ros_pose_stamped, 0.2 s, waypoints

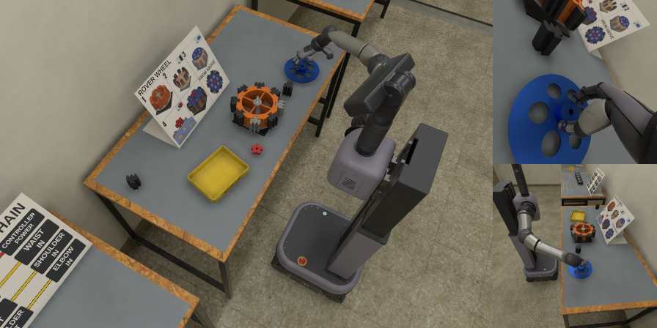R 456 -512 830, 0 0 -100, 84 54 0, 36, tips 13 15 104, 20 63 105, 4 63 105, -8 36 46. Base. Camera 86 724 2104, 23 -44 -87, -88 -48 1
pose: {position: {x: 0.4560, y: -0.5119, z: 0.8303}, orientation: {x: -0.480, y: -0.877, z: 0.000, w: 0.002}}
gripper: {position: 0.0356}
thumb: {thumb_x: 0.0128, thumb_y: 0.0149, thumb_z: 0.1045}
index: {index_x: 0.0201, index_y: 0.0628, index_z: 0.1053}
middle: {middle_x: 0.0045, middle_y: 0.0635, middle_z: 0.1052}
ring: {ring_x: -0.0085, ring_y: 0.0359, ring_z: 0.0464}
base: {forward: 0.0000, left: 0.0000, turn_left: 0.000}

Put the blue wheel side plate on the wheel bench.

pose: {position: {x: 0.4562, y: -0.5120, z: 0.8203}, orientation: {x: -0.480, y: -0.877, z: 0.001, w: 0.001}}
gripper: {position: 0.0207}
thumb: {thumb_x: 0.0150, thumb_y: 0.0438, thumb_z: 0.0954}
index: {index_x: 0.0183, index_y: 0.0472, index_z: 0.1014}
middle: {middle_x: 0.0051, middle_y: 0.0488, middle_z: 0.1001}
ring: {ring_x: -0.0085, ring_y: 0.0359, ring_z: 0.0463}
base: {forward: 0.0000, left: -0.0001, turn_left: 0.000}
